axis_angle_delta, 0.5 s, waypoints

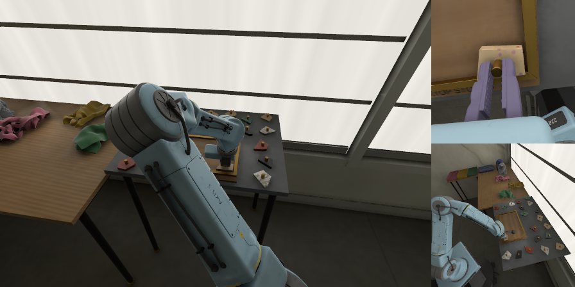R 492 -143 883, 20 -14 -97, -57 -82 0, 12. Base. Head -27 40. Camera 16 146 1446, 68 -35 -64, -45 -89 0

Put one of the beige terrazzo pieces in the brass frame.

position: -0.4 -0.1 -0.7; rotation: 0.61 -0.37 -0.70 0.1; gripper: 0.8
base: 0.0 0.0 0.0
